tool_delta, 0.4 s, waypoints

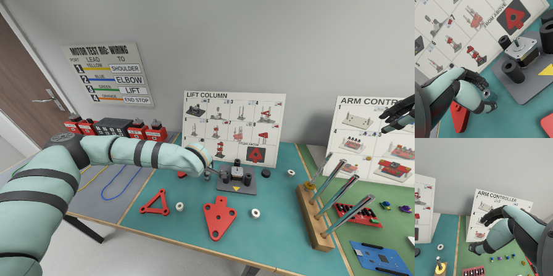R 386 171 260, -27 92 28, 71 0 70, 50, tips 13 8 104, 20 71 105, 5 71 105. L -16 434 344, 2 100 -1, -16 -1 -99, 35, tips 13 -15 104, 20 -63 105, 5 -63 106. Base. Camera 464, -3 60 80, 100 5 0

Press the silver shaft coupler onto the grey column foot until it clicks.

R500500500500500500501i500500500 L500500501500497500497t500498500i500503500m500503500 B500500500
